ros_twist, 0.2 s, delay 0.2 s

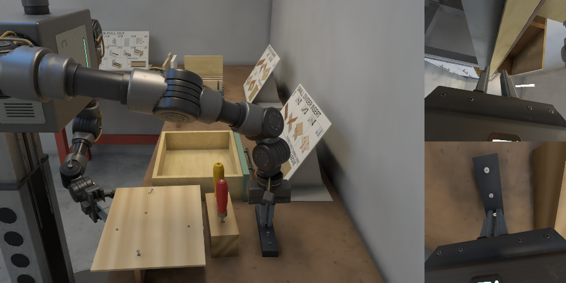R 665 -195 854, 0 0 -100, -100 -8 0, 6. L 198 -97 789, 67 -74 0, 0 0 100, 24. Base. Camera 530 -995 1469, -1 91 -42, 100 2 0

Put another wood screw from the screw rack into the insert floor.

right_twist: {linear: {x: -0.007, y: -0.011, z: 0.159}, angular: {x: -0.01, y: -0.02, z: 0.05}}
right_gripper: {position: 0.000}
left_twist: {linear: {x: 0.000, y: 0.000, z: 0.000}, angular: {x: 0.00, y: 0.00, z: 0.00}}
left_gripper: {position: 0.024}
cmd_vel: {linear: {x: 0.000, y: 0.000}, angular: {z: 0.00}}
